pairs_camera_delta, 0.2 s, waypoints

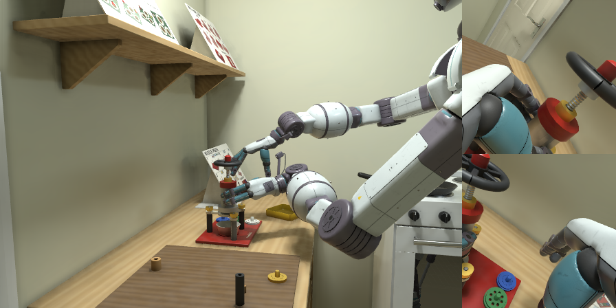R 79 83 1500, -17 98 14, -97 -19 13, 119, tips 21 -14 152, 30 130 154, 6 130 154. L -4 145 1342, -85 31 42, 41 -11 91, 42, tips 20 -25 153, 29 -87 154, 5 -88 154. Base. Camera 457, -1 -99 -12

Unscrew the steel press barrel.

R: position x=+0 y=+0 z=+0 thumb thumb_x=+0 thumb_y=+0 thumb_z=+0 index index_x=+0 index_y=+0 index_z=+0 middle middle_x=+0 middle_y=+0 middle_z=+0 | L: position x=-2 y=+0 z=+3 rotation rx=+0.2 ry=+0.1 rz=+0.4 grip=-14 thumb thumb_x=+7 thumb_y=-31 thumb_z=-8 index index_x=+0 index_y=+20 index_z=-5 middle middle_x=+1 middle_y=+11 middle_z=-3 | base forward=+0 left=+0 turn_left=+0.0
